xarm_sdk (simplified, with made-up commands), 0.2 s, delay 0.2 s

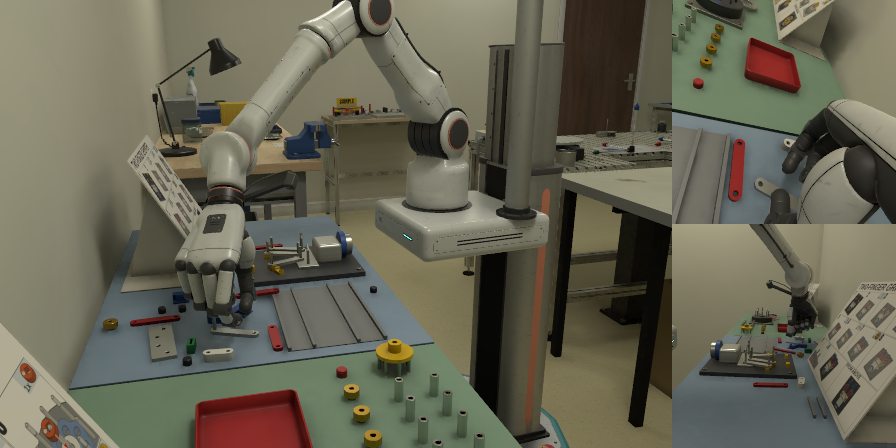R 604 352 848, -11 6 -99, 49 87 0, 10, tips 24 44 155, 25 89 157, 9 62 105, -14 58 93, -30 56 85. Base. Camera 717 1244 1264, -29 -92 -28, -95 31 -2
arm.set_servo_cartesian([603.8, 351.7, 848.1, -179.9, -7.3, 150.8])
arm.set_gripper_position(63)
arm.move_thumb(24.5, 44.0, 155.0)
arm.move_index(24.9, 89.4, 156.9)
arm.move_middle(8.8, 61.6, 105.2)
arm.move_ring(-14.0, 57.6, 93.4)
arm.move_little(-29.9, 55.5, 84.5)
base.move(0.0, 0.0, 0.0)

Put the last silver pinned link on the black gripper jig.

arm.set_servo_cartesian([604.5, 352.6, 820.3, -179.9, -7.2, 149.8])
arm.set_gripper_position(65)
arm.move_thumb(24.5, 44.1, 155.0)
arm.move_index(25.2, 88.9, 155.9)
arm.move_middle(8.6, 62.4, 104.9)
arm.move_ring(-14.1, 57.6, 92.6)
arm.move_little(-29.5, 55.5, 84.6)
base.move(-0.1, 0.2, 0.0)
